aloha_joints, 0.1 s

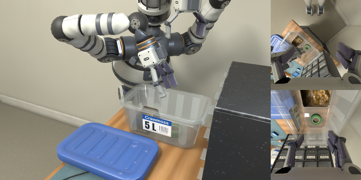R joints 156 44 73 107 -66 -67 16, 460 -108 176, 33 34 -88, -70 71 1, 74. L joints 170 7 83 68 -39 -109 66, 343 11 313, 0 0 -100, 0 100 0, 120. Torso joints 355. Camera 1098 -434 511, -85 29 -44, 32 95 0
[2.959, 0.128, 1.440, 1.186, -0.685, -1.899, 1.149, 1.00, 2.730, 0.770, 1.282, 1.862, -1.152, -1.171, 0.279, 0.62, 0.355]

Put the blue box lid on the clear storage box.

[2.957, 0.128, 1.439, 1.188, -0.685, -1.897, 1.150, 1.00, 2.703, 0.964, 1.338, 1.855, -1.064, -1.226, 0.203, 0.62, 0.356]
